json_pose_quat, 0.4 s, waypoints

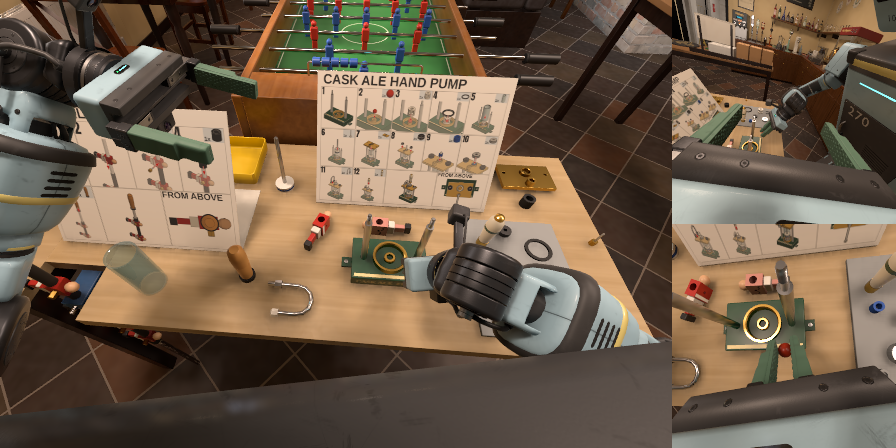R 417 -189 90, 54 -1 -84, -1 -100 1, 18. L 469 84 387, -31 -94 -15, -95 31 2, 110. Base. Camera 175 -8 580, 58 -6 -81, -10 -100 0
{"right": {"position": [0.417, -0.189, 0.090], "rotation": [0.005, 0.959, -0.002, 0.283], "gripper": 0.018}, "left": {"position": [0.469, 0.084, 0.387], "rotation": [0.533, 0.448, -0.610, 0.378], "gripper": 0.110}, "base": [0.000, 0.000, 0.000]}

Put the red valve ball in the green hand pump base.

{"right": {"position": [0.469, -0.154, 0.085], "rotation": [0.023, 0.954, -0.071, 0.291], "gripper": 0.009}}
